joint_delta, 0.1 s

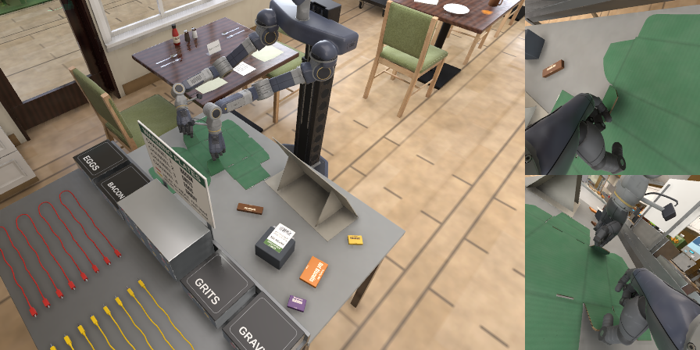R joints 17 61 -45 33 88 -68 -77, 660 -99 833, 8 25 -96, 33 91 26, 27, tips 18 19 106, 16 79 109, 6 43 74, -10 40 66, -22 39 60. L joints -33 68 59 40 -65 -84 60, 630 84 835, -19 -33 -92, -46 -80 38, 25, tips 16 -15 108, 18 -65 105, 6 -44 74, -10 -40 66, -21 -39 60. Torso joints 550. Base. Camera 1174 1198 2035, -40 -53 -75, -80 60 0

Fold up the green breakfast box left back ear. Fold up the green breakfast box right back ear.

R489470524513520523478501t500498501i500500500m499500500r500500500l500500500 L497507503472510499520502t500500500i499495503m500500500r500500500l500500500 B501500500
